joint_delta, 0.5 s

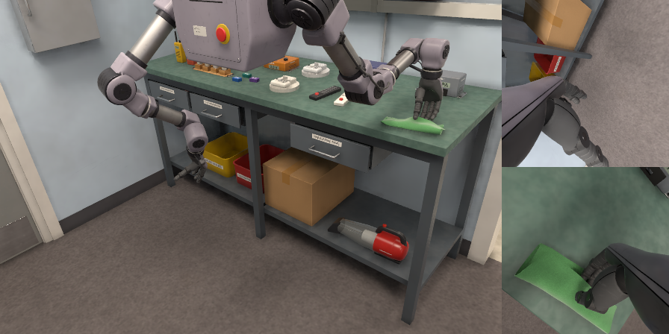R joints 35 4 68 2 -106 -8, 521 -307 913, -64 -8 -77, 76 9 -64, 12, tips 15 34 124, 22 61 125, 5 60 125, -12 61 122, -31 60 109. L joints -54 14 109 157 54 -165, -17 328 695, -50 46 -74, -85 -11 51, 96, tips 15 12 123, 26 -105 124, 5 -106 125, -16 -106 122, -40 -102 103. Torso joints 529. Base. Camera -727 -780 1486, 59 62 -51, 69 -72 -8

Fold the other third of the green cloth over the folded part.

R537498446496518498501t500500500i500500500m500499500r500500500l500502500 L501500500500500500500 B500500500
